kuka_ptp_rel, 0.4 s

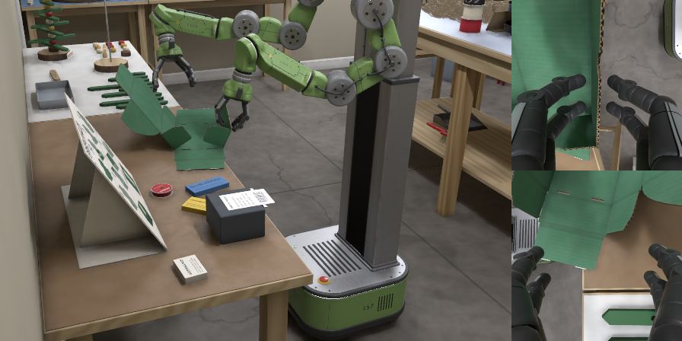R joints 25 20 67 14 90 -146 44, 569 -294 943, 1 53 -85, 100 -2 0, 120, tips 19 -68 147, 18 68 147, -18 68 147, -18 -68 147. L joints -22 -22 68 75 47 -132 54, 485 43 896, 26 -8 -96, -93 26 -27, 24, tips 18 19 146, 18 -21 146, -18 -21 147, -18 20 147. Torso joints 677. Base. Camera 1093 1733 1574, -35 -84 -42, -92 38 1

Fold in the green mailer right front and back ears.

L: PTP_REL {A1 -0.06, A2 0.60, A3 -1.22, A4 -0.25, A5 -1.00, A6 1.49, A7 -0.91}
L: GRIP(12.8)
L: SET_thumb({thumb_x 0.0, thumb_y -5.5, thumb_z 0.0})
L: SET_index({index_x 0.0, index_y 4.7, index_z 0.0})
L: SET_middle({middle_x 0.0, middle_y 6.3, middle_z 0.0})
L: SET_ring({ring_x 0.0, ring_y -7.6, ring_z 0.1})
